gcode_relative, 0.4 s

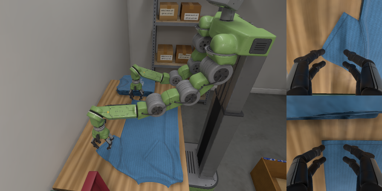R 532 -143 56, 0 0 -100, -100 -2 0, 47, tips 19 -31 147, 18 32 147, -18 31 147, -18 -32 147. L 645 352 56, 0 0 -100, -100 -2 0, 47, tips 18 31 147, 18 -32 147, -18 -31 147, -18 32 147. Base. Camera 320 917 868, 12 -80 -59, -99 -14 0

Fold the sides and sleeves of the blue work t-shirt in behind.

T1 G91 G1 X2.6 Y1.3 Z-6.0 A0.0 B0.0 C0.0 S46.7
T2 G91 G1 X1.0 Y0.8 Z-5.4 A0.0 B0.0 C0.0 S46.7
